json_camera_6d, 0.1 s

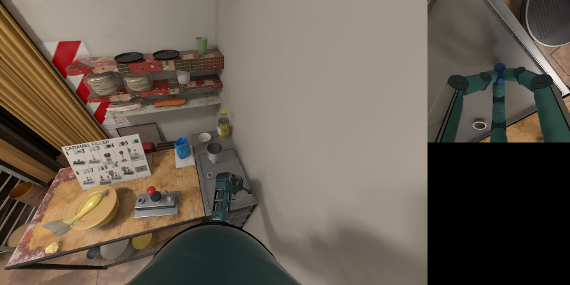R 110 300 852, 0 67 74, -87 37 -33, 6, tips 0 -11 152, 14 8 152, -7 4 151. Base. Head 0 48. Camera 1733, 0 -67 -74
{"arm": {"position": [0.110, 0.300, 0.852], "rotation": [0.497, 0.647, -0.578, -0.868, 0.369, -0.334], "gripper": 0.006, "thumb": [0.000, -0.011, 0.152], "index": [0.014, 0.008, 0.152], "middle": [-0.007, 0.004, 0.151]}, "base": [0.000, 0.000, 0.000], "head": [0.003, 0.838]}

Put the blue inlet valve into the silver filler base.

{"arm": {"position": [0.099, 0.288, 0.839], "rotation": [0.520, 0.637, -0.569, -0.854, 0.386, -0.349], "gripper": 0.000, "thumb": [0.000, -0.002, 0.148], "index": [0.001, 0.001, 0.145], "middle": [0.002, -0.001, 0.146]}, "base": [0.000, 0.000, 0.000], "head": [0.003, 0.838]}
